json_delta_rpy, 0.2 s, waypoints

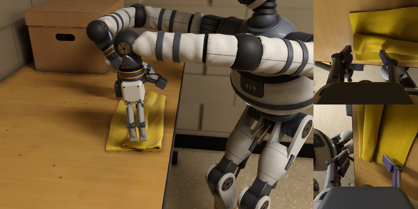R 355 -240 67, -46 38 -80, 62 -51 -60, 90. L 501 -46 54, -7 7 -100, -64 -77 0, 75. Camera 901 547 494, -54 -70 -46, -79 61 0

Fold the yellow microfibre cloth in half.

{"right": {"position": {"x": 5.0, "y": 0.1, "z": -0.8}, "rotation": {"roll": -5.2, "pitch": -5.8, "yaw": 0.2}}, "left": {"position": {"x": -3.5, "y": -3.1, "z": 3.8}, "rotation": {"roll": -0.8, "pitch": -0.6, "yaw": 0.0}}}
